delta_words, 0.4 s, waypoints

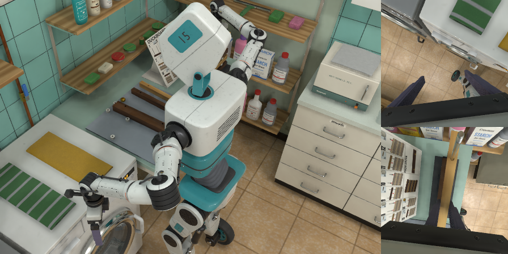R 184 1220 1852, 0 100 0, 85 0 -52, 24. L -277 1307 771, 0 100 -1, -9 1 100, 128. Base. Camera 2254, 3 71 71, 100 -5 0

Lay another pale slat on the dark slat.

R down 41 tipaway 0 close 24 L right 0 B500500500
